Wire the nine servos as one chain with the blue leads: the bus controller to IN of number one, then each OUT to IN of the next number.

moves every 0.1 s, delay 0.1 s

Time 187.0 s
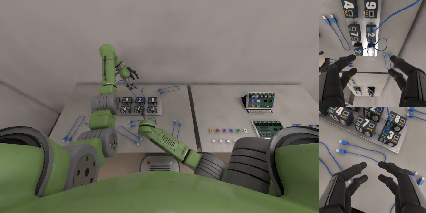C561 R478677313492590543591489541026t518479646i518521646m482521647r482479646e546614241 L453646380538592498502501600080t518548647i518452647m482453647r482548647e439599305 E500560

R517502503498484492500 L511505487500482501500
R524503505498477489500 L514507483500474501500
R527504506498474489500 L515509481501471500500
R526504506497474489500 L515509481501471499500
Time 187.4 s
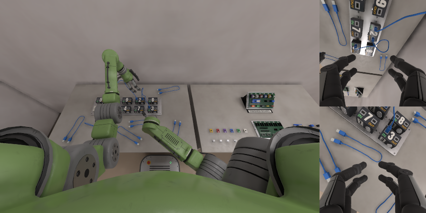C561 R484678314493592539577481561026t518479646i518521646m482521647r482479646e548614240 L457648376536593508475501597080t518548647i518452647m482453647r482548647e443606295 E500560

R525504507497474489500 L515509481501471497500
R524503508497474489500 L513509481501472496500t500498500i500502500m500502500r500498500
R524503508497473490500 L512509481501472495500t500492500i500508500m500508500r500492500
R523503508497473490500 L512509481502472494500t500489500i500512500m500511500r500489500
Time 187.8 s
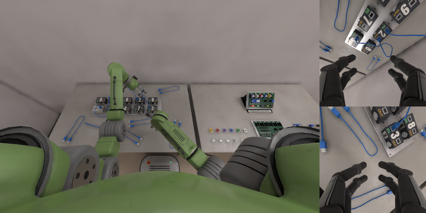C561 R495680318494595531544474586026t518479646i518521646m482521647r482479646e548614239 L462652369531592525436501577080t518548647i518452647m482453647r482548647e446617279 E500560

R523504509497473491500 L513509479503472493500t500490500i500512500m500512500r500489500
R523504508497473491500 L512509479503473491500t500490500i500512500m500512500r500488500
R523504508497473492500 L512509479503473490500t500488500i500512500m500512500r500488500
R522504508497473492500 L511509478504473489500t500488500i500512500m500512500r500488500
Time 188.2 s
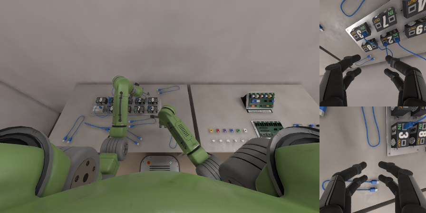C561 R505682321495597524502476597026t518479646i518521646m482521647r482479646e547615240 L467656361527587541410507544055t518536647i518465647m482465647r482536647e449623261 E500560

R521504509497472493500 L511510478504474488500t500496499i500506499m500506499r500494499
R520504509496472493500 L511510478504475487500t500486495i500521493m500521493r500479493
R520505508496472494500 L511510477505475486500t500496500i500504500m500503500r500496500
R520505507496472494500 L512510476506475485500t500492498i500510497m500510497r500490497
